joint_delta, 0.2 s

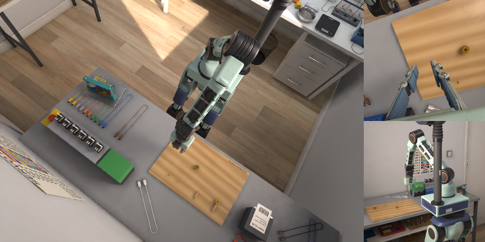R joints -34 36 -26 115 26 35 -6, 460 95 102, 0 -1 -100, 5 100 -1, 36. Torso joints 405. Base. Camera 781 187 1173, -39 -14 -91, -56 82 11

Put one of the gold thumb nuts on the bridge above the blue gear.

R462530535459488501505500 B500500500
